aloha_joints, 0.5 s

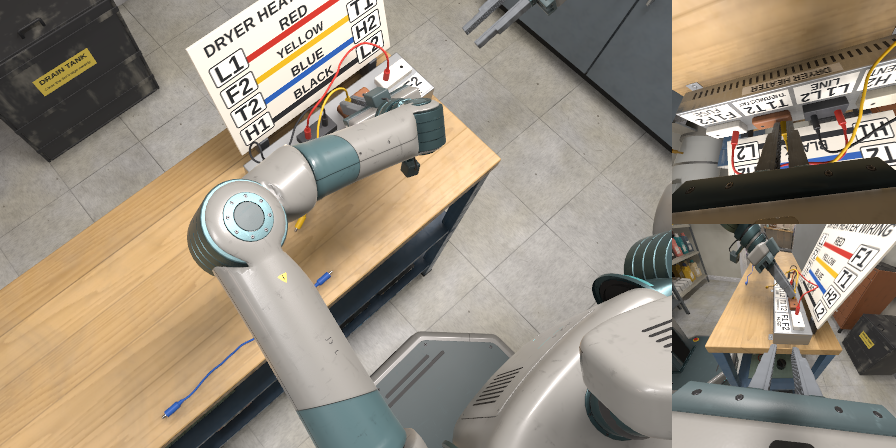R joints 100 75 -110 76 -26 76 -92, 590 -461 108, 15 83 -53, 98 -18 0, 28. L joints 106 -5 -108 99 -124 74 -76, 649 -180 89, 69 -12 -71, 17 98 0, 11. Torso joints 628. Base. Camera 248 229 1008, 25 -23 -94, -68 -73 0
[1.848, -0.083, -1.888, 1.726, -2.155, 1.295, -1.321, 0.08, 1.753, 1.305, -1.917, 1.333, -0.454, 1.323, -1.603, 0.22, 0.628, 0.000, 0.000, 0.000]

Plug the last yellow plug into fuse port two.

[1.850, -0.081, -1.884, 1.740, -2.160, 1.302, -1.304, 0.21, 1.751, 1.304, -1.918, 1.331, -0.453, 1.323, -1.604, 0.22, 0.629, 0.000, 0.000, -0.001]
